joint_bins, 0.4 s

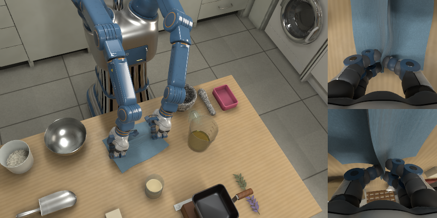R joints -7 76 -28 45 -21 51 8, 686 -267 43, 18 -39 -90, 98 11 15, 2, tips 0 -12 111, 14 14 114, -15 11 114. L joints -7 81 15 44 -18 46 22, 666 -71 42, 18 -39 -90, -98 -12 -15, 1, tips 0 12 111, 15 -12 115, -15 -12 113. Torso joints 256. Camera 1215 -388 1238, -46 28 -84, 40 91 9

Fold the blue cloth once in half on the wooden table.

97 99 106 181 124 96 176 1 128 129 128 128 126 127 128 127 128 133 103 135 151 120 111 99 0 128 128 128 128 129 127 128 129 128 128
